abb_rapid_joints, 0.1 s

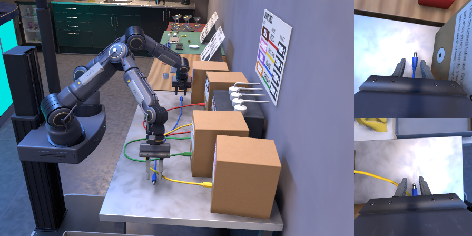R joints -35 63 -80 97 30 42 48, 482 -406 54, 2 -43 -90, -100 -6 0, 33. L joints -18 54 -50 76 -7 52 84, 553 407 48, -3 42 -91, 100 6 0, 41. Torso joints 530. Base. Camera 580 -1331 779, -2 89 -46, 100 4 4
T_ROB_R: MoveAbsJ [-34.7,62.6,-79.8,96.7,29.8,42.3,47.8], vmax, fine, tool0;
T_ROB_R: g_MoveTo 32.5;
T_ROB_L: MoveAbsJ [-17.6,53.9,-50.2,76.3,-7.1,51.6,83.6], vmax, fine, tool0;
T_ROB_L: g_MoveTo 40.5;
Set_torso [529.6];
Set_base [0.0,0.0,0.0];

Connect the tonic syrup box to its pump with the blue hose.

T_ROB_R: MoveAbsJ [-31.7,63.4,-76.8,97.0,31.2,38.5,46.6], vmax, fine, tool0;
T_ROB_L: MoveAbsJ [-16.9,55.2,-49.9,76.5,-6.7,50.4,84.3], vmax, fine, tool0;
Set_base [-0.1,0.1,0.0];
